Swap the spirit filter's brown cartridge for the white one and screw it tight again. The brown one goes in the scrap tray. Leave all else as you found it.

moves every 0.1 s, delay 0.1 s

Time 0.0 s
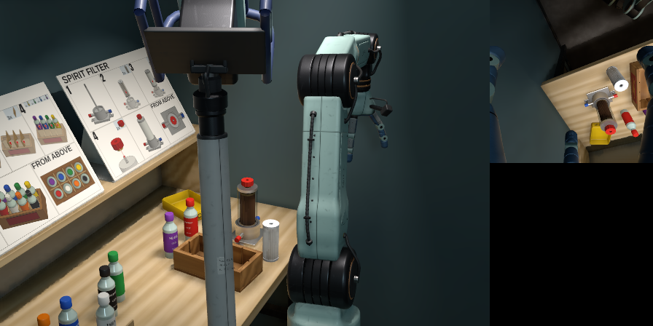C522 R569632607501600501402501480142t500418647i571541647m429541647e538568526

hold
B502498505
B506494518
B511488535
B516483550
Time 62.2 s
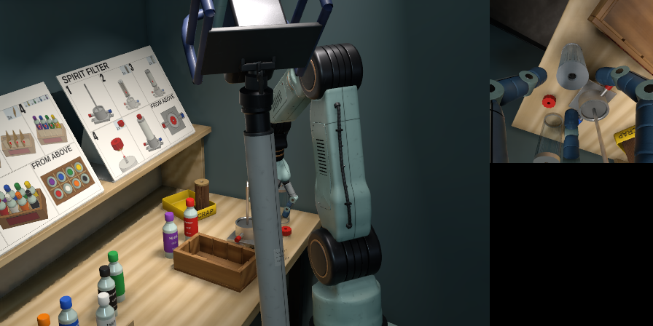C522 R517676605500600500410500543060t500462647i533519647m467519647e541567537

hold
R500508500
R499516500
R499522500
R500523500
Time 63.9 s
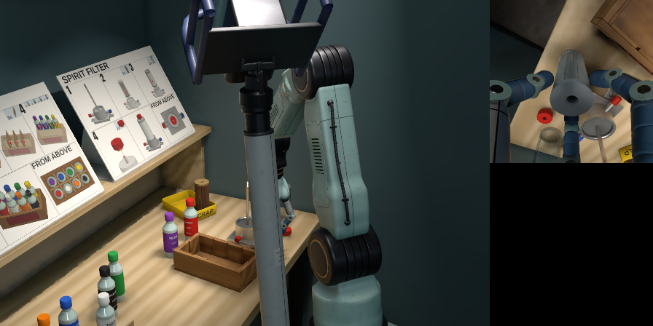C522 R516689605500600500410500543042t500471647i526515646m476514647e538569544

Rt500505500i496498500m505497500
Rt500501500i496498500m501499499
Rt500504498i495497498m506496497
Rt500510496i488493494m514492493
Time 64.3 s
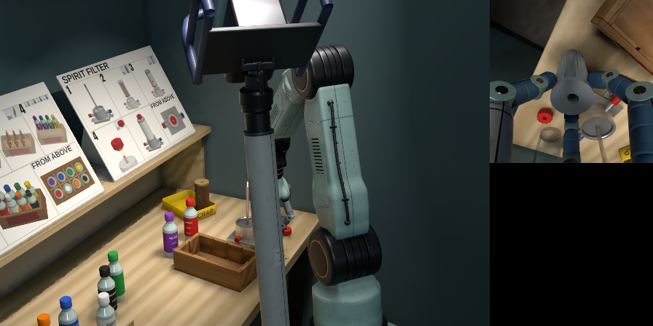C522 R516689605500600500410500543038t500473647i524514647m477513647e538569544

Rt500515494i483490491m520489490
Rt500511496i486492494m515491493
Rt500511496
hold
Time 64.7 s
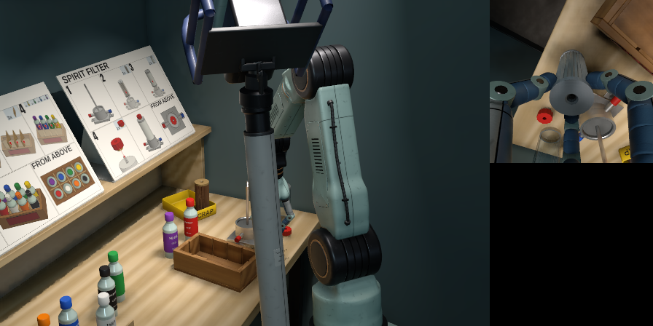C522 R516689605500600500410500543035t500474646i523513646m479512646e538569544

hold
R500493501
R500484501
R500474500
R500465500
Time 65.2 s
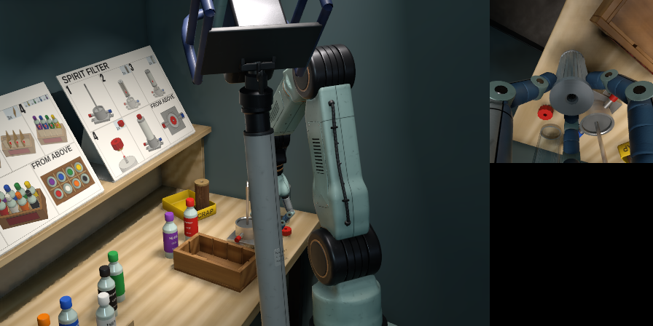C522 R516684605500600500410500543035t500474646i523513646m479512646e540567540

R499457503t500512495i485493494m515491493
R497453506t500514495i483492493m517490492
R495453509t500515494i481490492m519489491
R493454513t500516494i481489491m520488490
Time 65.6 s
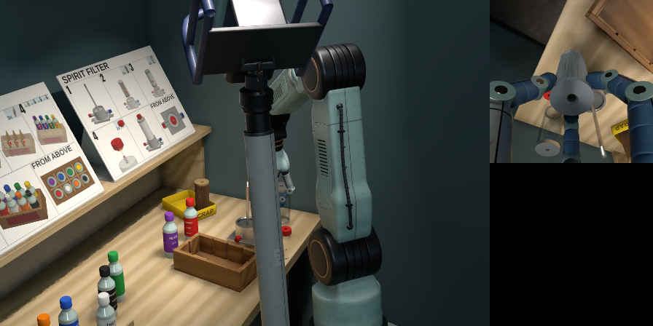C522 R516665607500600500410500543035t500474646i523513646m479513646e542566533

R490457520
R487462526
R483472533
R480479539
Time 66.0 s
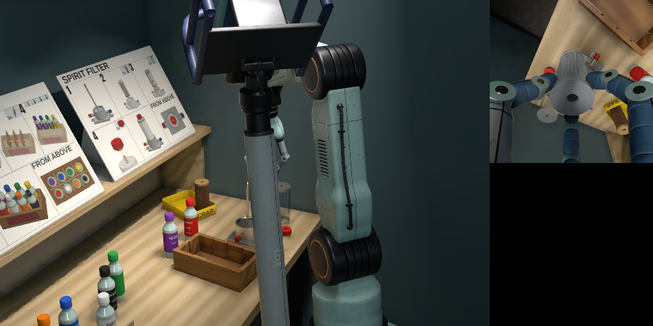C522 R511647616500600500410500543035t500475646i523513646m479513646e540567539

R479489540
R481496537
R485500528
R491500517
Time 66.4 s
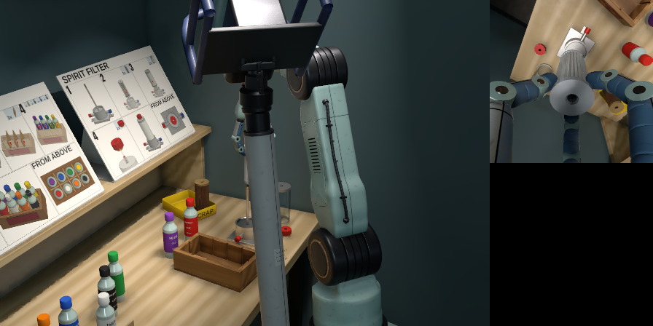C522 R503642633500600499410501543035t500475646i523513646m479513646e534573554

R496500508t500513494i483492492m516489492
Rt500511496i486494494m513491494
hold
hold
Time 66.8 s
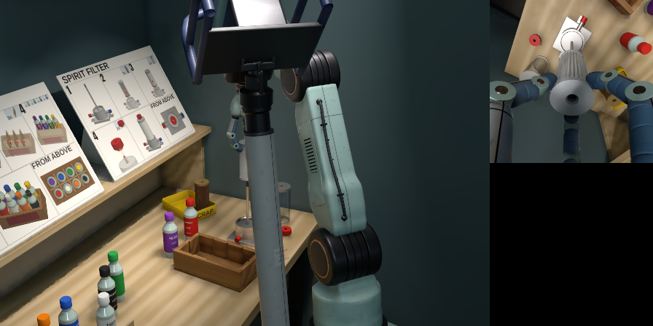C522 R501642636500600500410500543035t500474646i523513646m478512646e533573556

R499505501499499500500m514491494
R499510502
R499512502499500500500
R500513501
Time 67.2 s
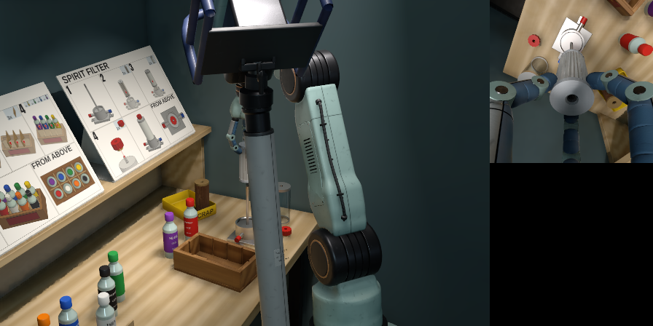C522 R501645636500600499409501542035t500474646i523514646m478512647e533574557

R500517500
R500522500
R500530500
R500536500
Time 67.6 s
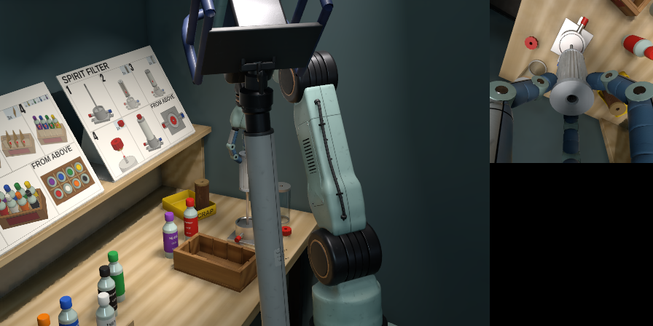C522 R501654636500600498409501542035t500474646i523514646m478512647e532575559

R500538500t500512495i486492494m516491493
R500538499t500513494i484491493m518490491
R500536499t500515494i482490492m520489490
R500532500t500516493i481489491m521488489
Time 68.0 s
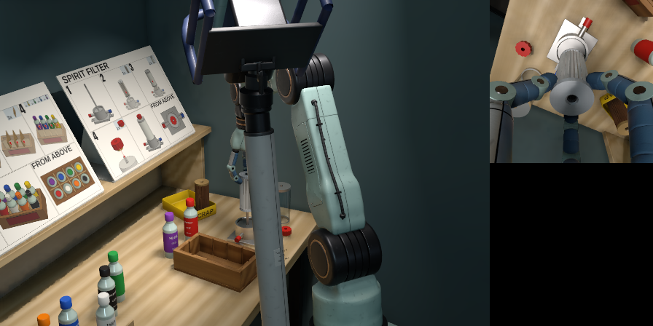C522 R501670636500600498409501542035t500475646i523513646m478512646e530577563

R500527500m520489490
R500522500m519489491
R500514500
hold
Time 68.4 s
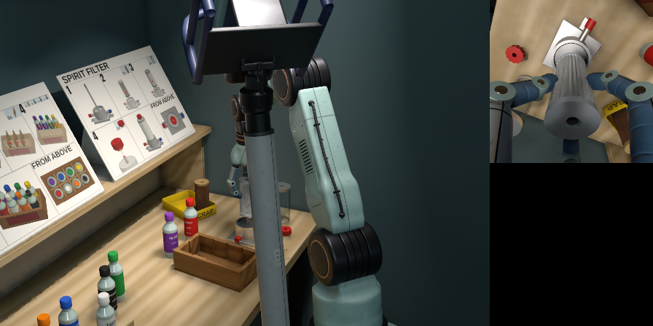C522 R501679636500600499409501542031t500477645i522513645m480511645e529579565

hold
hold
R501503500501500501500
R501503499502500502500
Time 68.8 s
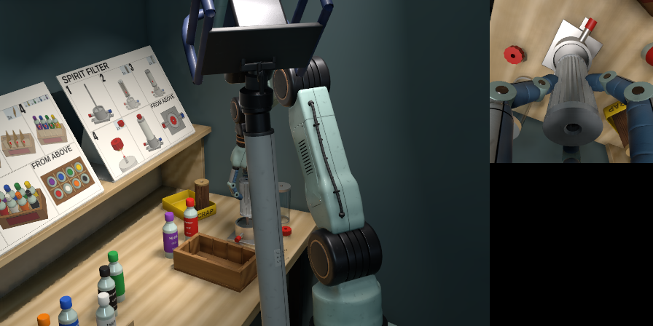C522 R501679636499600499409500542030t500477645i521513645m481511645e530579564

hold
hold
Rt500513495i483488492m518490491
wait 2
R501502500
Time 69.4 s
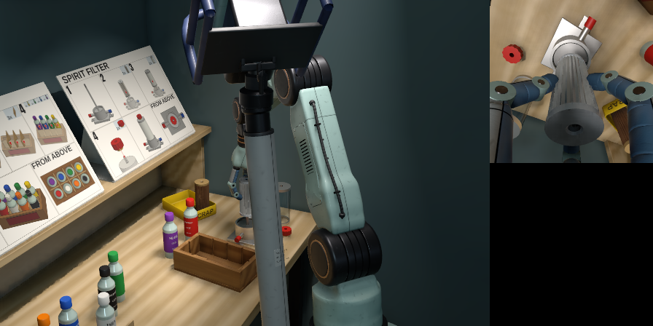C522 R501679636498600501409498542034t500476645i523514646m480512646e530578564

R500500500
R500499500
R500499499i481486490
hold
R500499500t500510496i487490494m512493495
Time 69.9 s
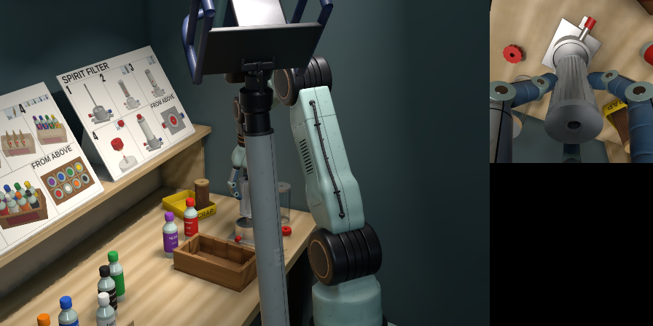C522 R501678636498600500409498542034t500475646i523514646m480512646e530578563

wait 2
Rt500511496
hold
R501500501
R501502501
R500504500
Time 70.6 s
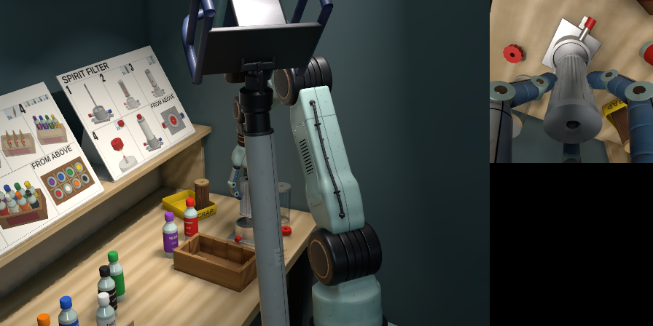C522 R501678636498600501409498542035t500474646i524513646m480512646e530578564

R500505500
R500505500
R500505500
R500506500
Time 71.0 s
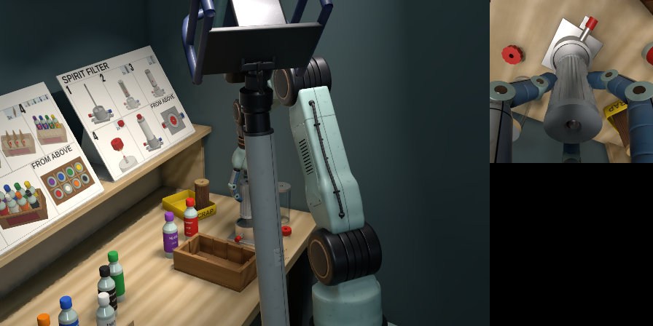C522 R501681636498600500409498542035t500474646i524513646m480512646e530578564

R500506500
R500505500
R500505500
R500507500t500513495i484489492m514492494
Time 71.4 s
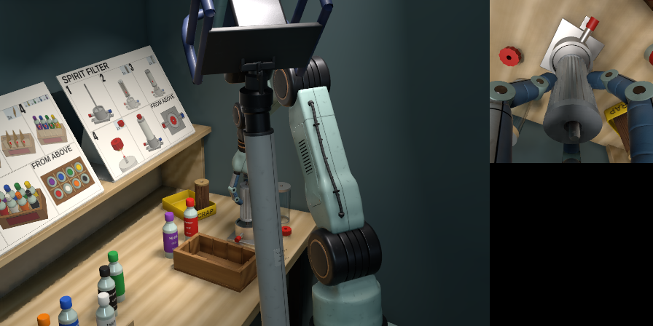C522 R501683636498600501409498542035t500474646i524513646m480512646e530579565

R500499500t500515494i482488491m516490493
R500499500
Ri483488491
hold
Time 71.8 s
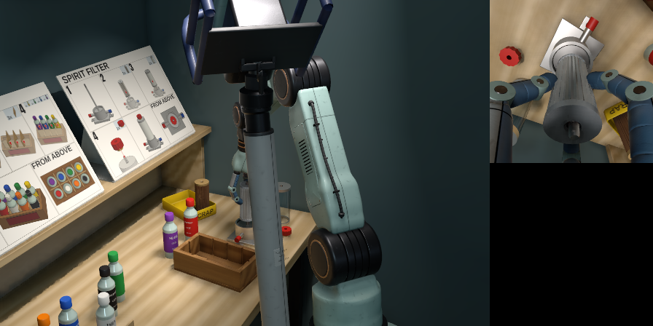C522 R501683636498600500409498542035t500474646i523513646m480512646e530579565

hold
hold
R500503500t500511496i487490494m511493495
R500507500
R500510500t500512495i486489493m512492494
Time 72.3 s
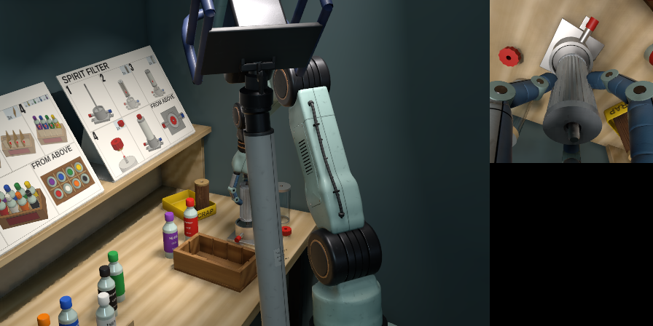C522 R501683636498600501409498542035t500474646i524513646m480512646e530579565

R500513500t500514495i483488492m514491494
R500516500t500515495i481490492m518489491
R500517500t500515494m519489490
R500514500i480490492
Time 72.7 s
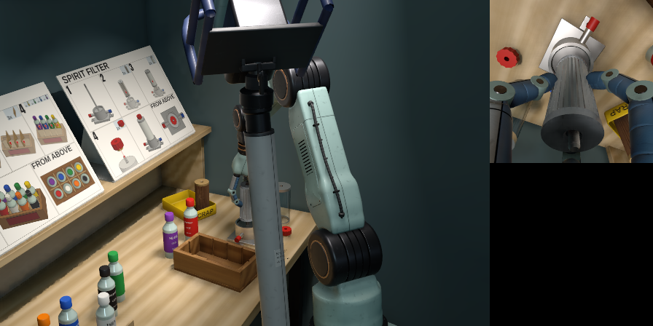C522 R501686636498600501409498542034t500475646i524513645m480512645e529580566

Ri480489491
Rm516491492
hold
hold
R500502500
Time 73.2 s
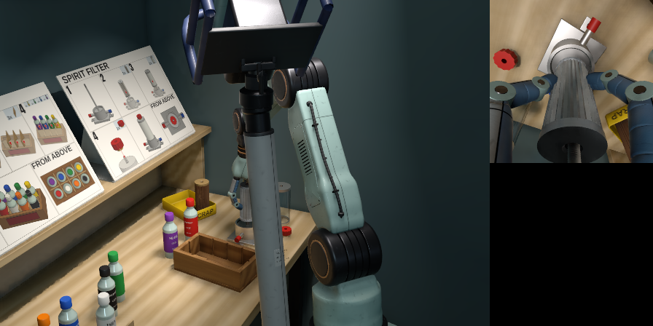C522 R501687636498600501409498542032t500476645i523513645m481511644e529580567

R500500500
R500499500500500499500
R500499500501500498500
R500499500t500510497i486491495m513494495
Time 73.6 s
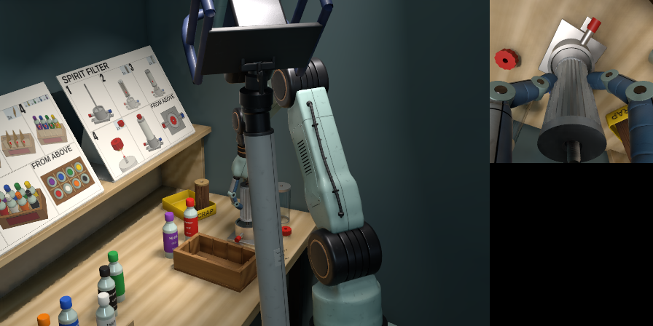C522 R501686636500600501409499542034t500475646i523513646m480512645e529580566

hold
Ri486491494
Rt500511496
hold
R500502500
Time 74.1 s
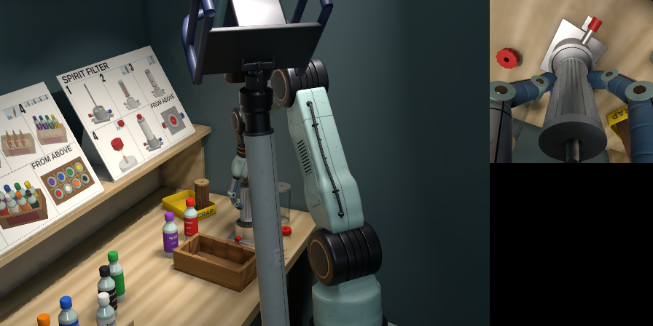C522 R501686636500600501409499542035t500474646i524513646m480512646e529580566

R500504500
R500505500
R500505500
R500505500m512492495
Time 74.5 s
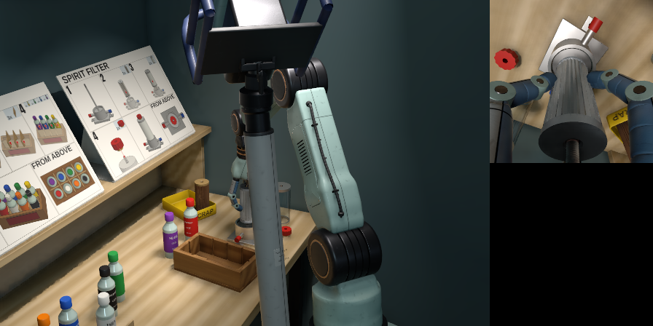C522 R501688636500600501409499542035t500474646i524513646m480512646e528580567

R500505500
hold
hold
hold
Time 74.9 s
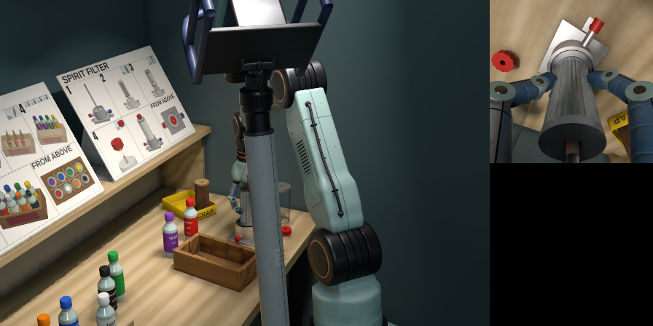C522 R501689636500600501409499542035t500474646i524513646m480512646e528581567

R500500500500501500500t500506498i493495497m506496497
Rt500499500i499500500m501500500
Rt500498500i502501500m498501500
R500499500t500496500i503502500m496502500
R500493500t500490500i509505500m489506500
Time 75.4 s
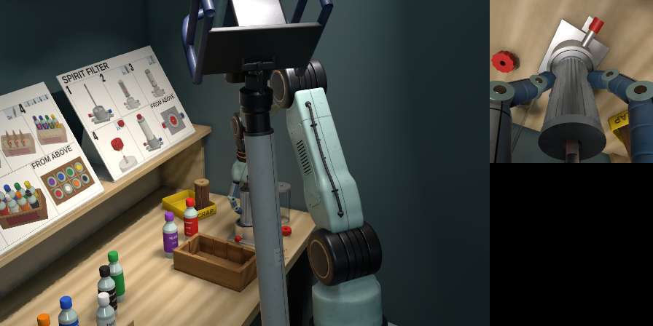C522 R501689636500600501410499543039t500472647i526514647m478513646e528581567

R500484500t500490500i509506500m488506500
R500472500500499500500t500493500i505504500m491505500
R500463501t500498500m496502500
R501459501499496500500
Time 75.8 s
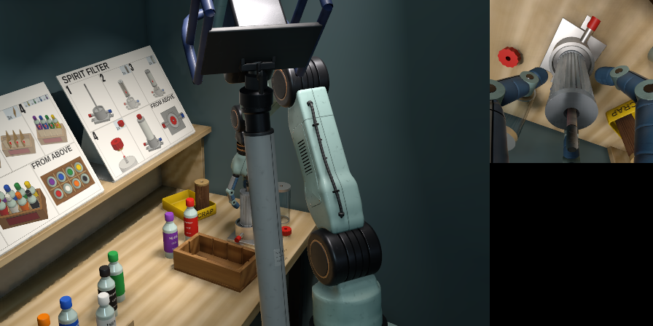C522 R501680636500600502409499542060t500462647i533519647m467519646e530578563

R503459503499492500500t500494500i505503500m495503500
R508468507500490500500t500493500i506503500m494504500
R514479512500489500500
R522491519499486500500m497502500
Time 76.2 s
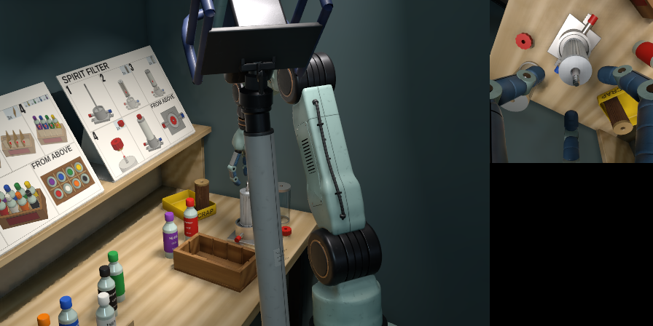C522 R503664639500600501405499531070t500457647i537522647m463521646e533576561

R529499525499483500500
R534504530500481500500
R535508531500481500500
R531514527500482499500
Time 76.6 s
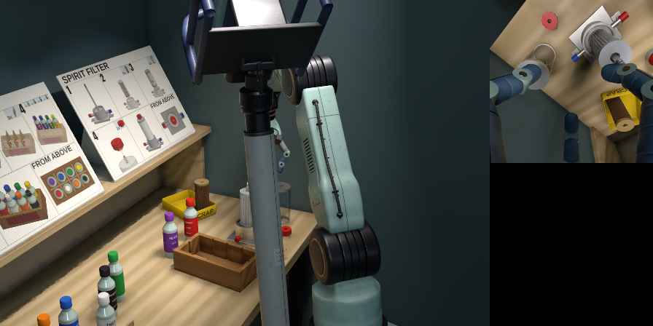C522 R517664650499600500400499505073t500455647i539522647m461523646e535580570

R525519521501484499500
R515519513501487500500
R507516506500491500500
R502509501
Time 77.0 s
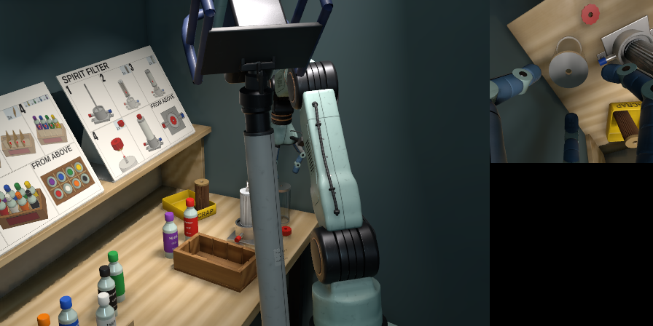C522 R526672658499600500402499482073t500455647i539522647m461523646e537585576

hold
R500500500501500500500
R500500500
hold
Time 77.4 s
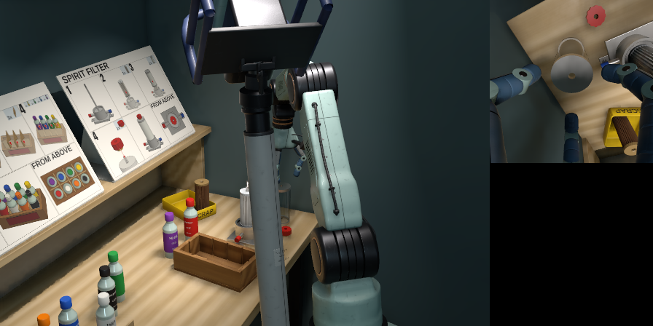C522 R526673658500600500402500480073t500455647i539522647m461523646e537585576

R500501500
R500505499
R501510498
R501516499
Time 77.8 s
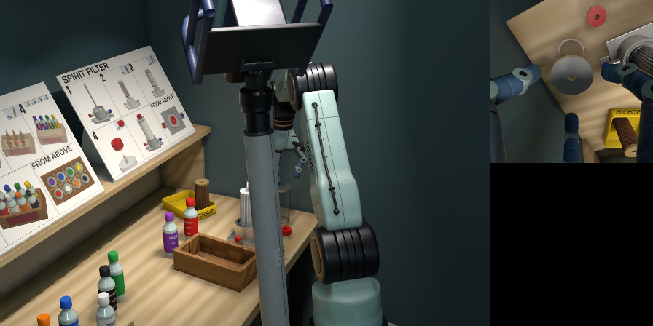C522 R526675658500600500402500480073t500455647i539522647m461523646e537585577

R500521499
R500521499
R500518500
R500514500
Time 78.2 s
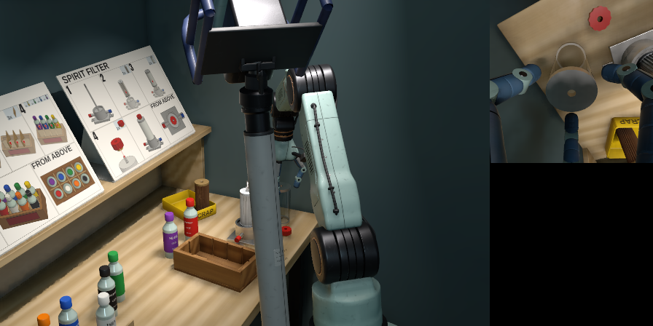C522 R527684658500600500402500480073t500455647i539522647m461523646e537587579

R500509500
R500505500
hold
hold
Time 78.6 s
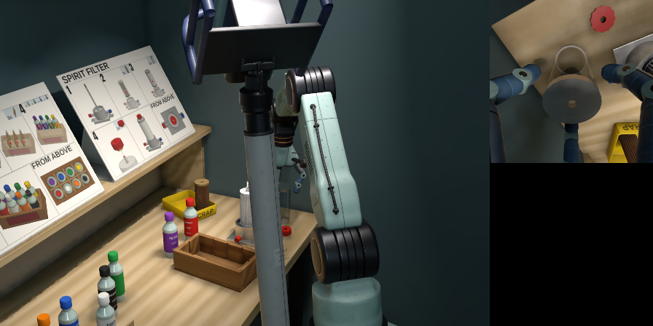C522 R527687658500600500402500480073t500455647i539522647m461523646e536588580

Rt500505500i496498500m504497500
hold
Rt500505500i496498500
Rt500505500i496498500m504498500
Rt500505500i496497500m504498500
Rt500505500i496497500m504498500
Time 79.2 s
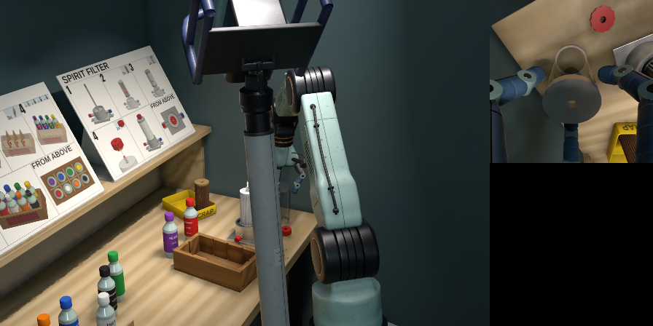C522 R527687658500600500402500480062t500462647i534520647m466520646e536588580

Rt500505500i496497500m504498500
Rt500505500i496498500m501500500
Rt500502500i495498500
Rt500504499i495498499m505497499
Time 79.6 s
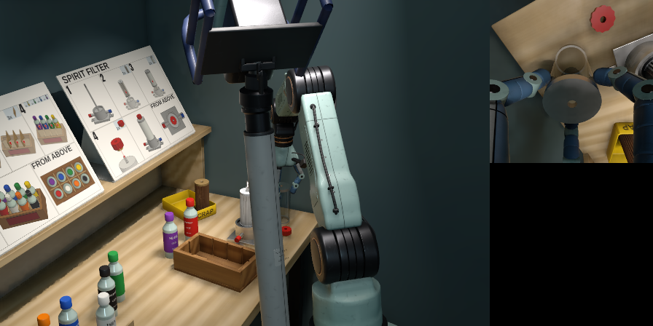C522 R527687658500600500402500480054t500467647i530517647m468518647e536588580

Rt500510497i488493496m514492496
Rt500516494i481489492m521487492
Rt500517494i479488491m522487491
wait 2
R500493500m521488492
R500484500
R500473500
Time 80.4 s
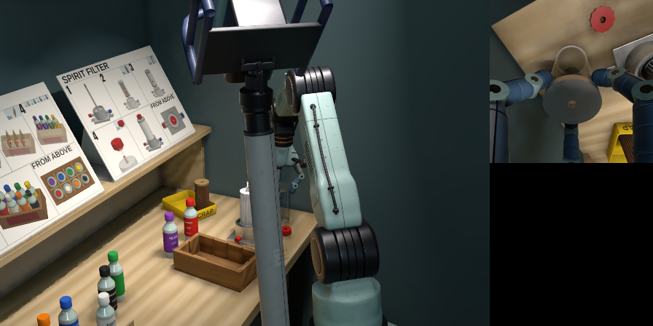C522 R526685658500600500402500480051t500468646i529517646m470518646e537587579

R499464500
R498457498
R496453497
R493452494
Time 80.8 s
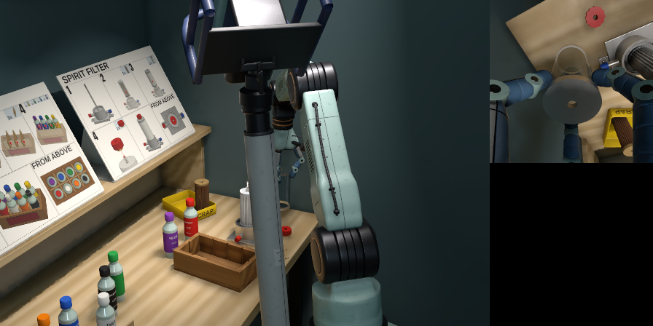C522 R526668657500600500402500480051t500468646i529517646m470518646e537582573

R489453491
R483457486
R478461482
R473468477
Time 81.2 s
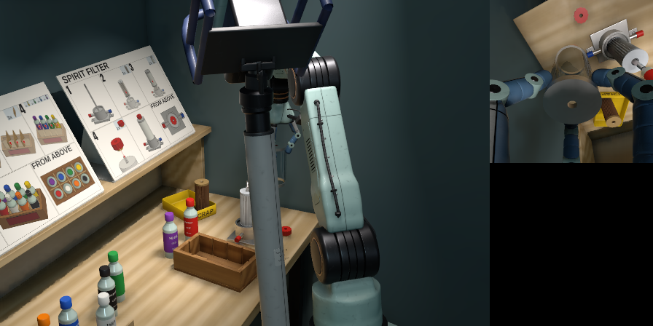C522 R520648652500600500402500481051t500468646i529517646m470518646e536578566

R468476473
R468487472
R470495474
R477498481
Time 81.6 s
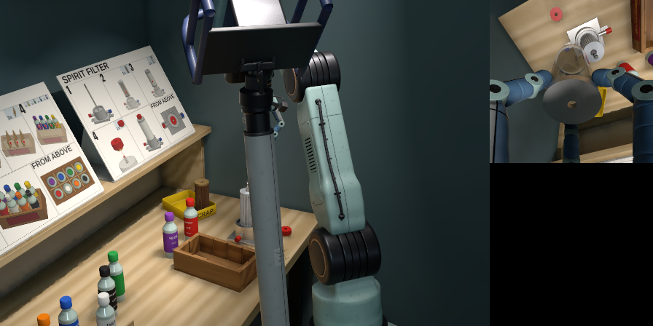C522 R507640640500600501402500481051t500468646i529517646m470518646e534574557

R484499487
R492500494499500500500
hold
hold
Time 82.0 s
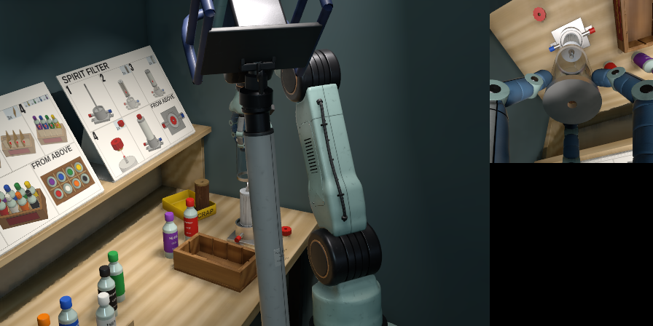C522 R501640636500600500402500481051t500468646i529517646m470518646e533573556

hold
R501507499
R501514499
R501518499
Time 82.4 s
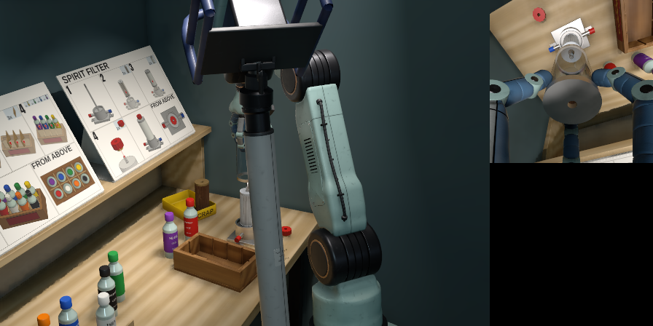C522 R501642636500600500402500481051t500468646i529517646m470518646e533573556

R501521500
R500521500
R500519500
R500524499
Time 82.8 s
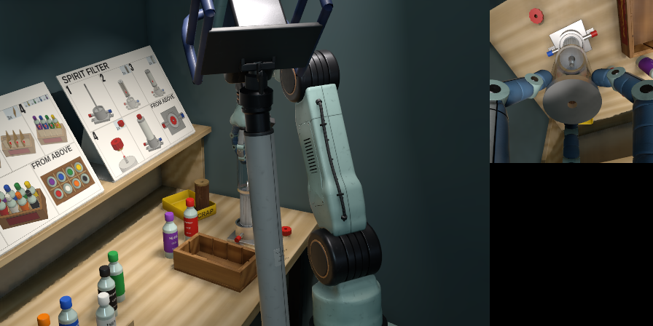C522 R501651636500600500402500481051t500468646i529517646m470518646e533574557

R500530499
R500533500
R500533500
R500527500
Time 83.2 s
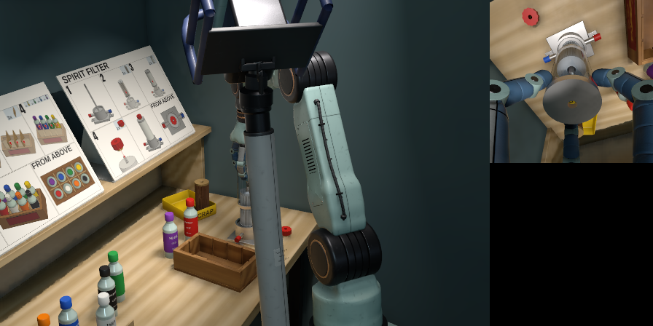C522 R501665636500600500402500480051t500468646i529517646m470518646e532576560

R500519500
R500515499
R500513499
R501511500
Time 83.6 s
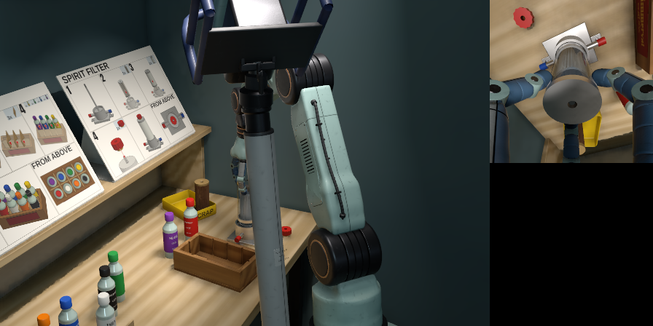C522 R501674636500600500402500480051t500468646i529517646m470518646e531577562

R501510500
R500506500
hold
hold
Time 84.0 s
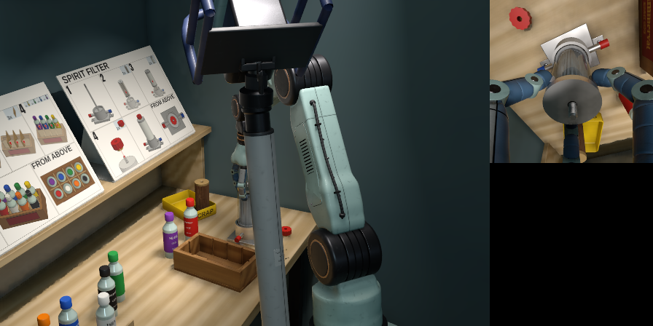C522 R501677635500600500402500480051t500468646i529516646m470517646e530577563

R500500500
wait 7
Rt500515495i480490492m521489492
R500501500t500507498i490495497m510495497
R499501500500501500500t500499500i500500501m500500501
Rt500498500i502501500m498501500
R500500501t500496500i503502500m496502500
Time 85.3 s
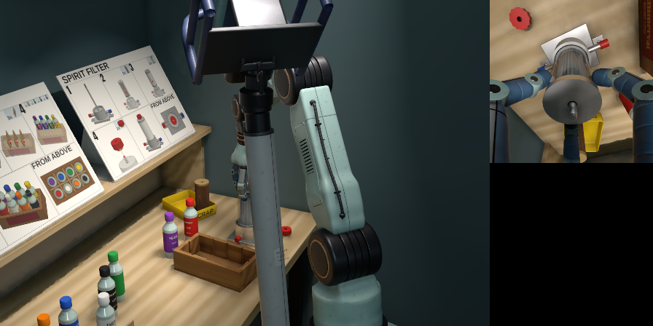C522 R501677635500600500402500481054t500466646i530517647m469518647e530577563

R500495501t500489500i509506500m491505500
R500487500500499500500t500488500i510507500
R500481500t500492500i507504500m495503500
R503479500t500505500i496498500m506497500
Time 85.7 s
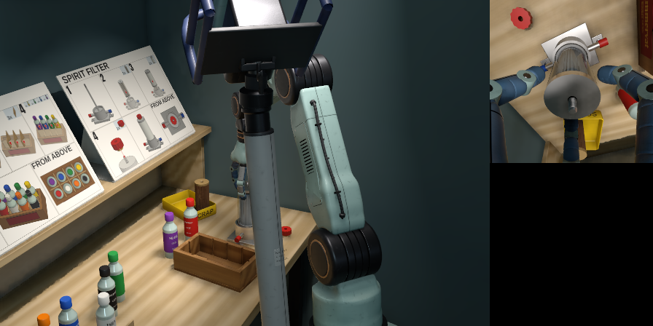C522 R501673636500600500402500481073t500455647i539522647m461522647e531576561

R511484501500499500500t500502500i497499500m502499500
R520491502t500507499i490495498m509495498
R532499503500498500500t500505500i495497500m505497500
R540507503500498500500
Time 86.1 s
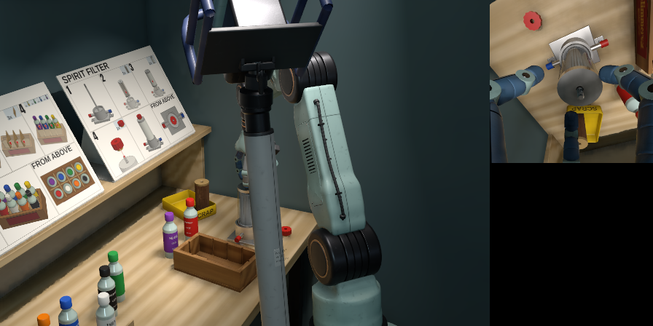C522 R508667636500600500402500479062t500460646i534520646m466519646e534575559

R540518503500498500500t500504501i497498501m503498501
R536528502500497500500t500501500i499499500m501499500
R526536502500497499500t500508498i490494497m510494497
R519542501500498499500t500501500i499499500m501500500
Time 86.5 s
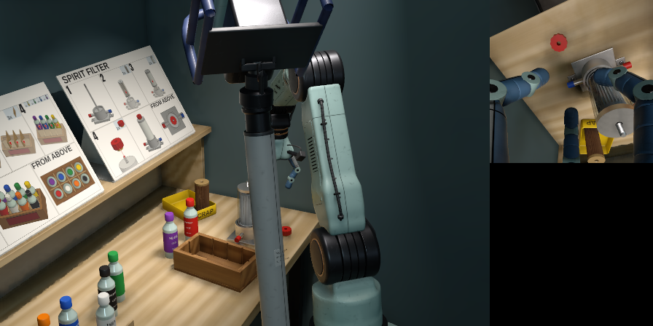C522 R524677637499600500403499475054t500464647i530517647m470517647e537576562

R512543501500498499500t500507499i492496498m508496498
R507541500501498500500t500499501i503502501m497502501
R502530500501498500500
R501518500
